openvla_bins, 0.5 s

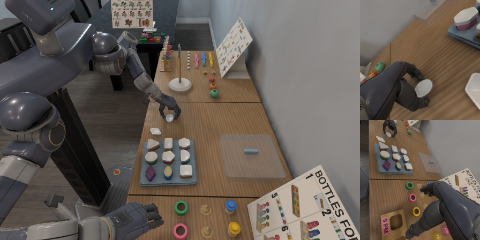R -116 273 511, 2 73 68, 68 -51 53, 96, tips 15 -12 123, 21 106 124, 4 106 125, -13 107 122, -28 104 102. L -55 -18 1107, 4 73 68, -100 -2 8, 47, tips 15 -16 124, 23 -78 125, 6 -78 125, -10 -40 66, -21 -39 59. Camera 759, -2 -73 -68

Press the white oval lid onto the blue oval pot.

128 128 128 128 128 128 255 128 128 128 128 128 128 128 128 128 128 128 128 128 128 128 128 129 129 128 128 128 114 128 128 128 128 130 128 128 130 128 128 128 129 128 128 128
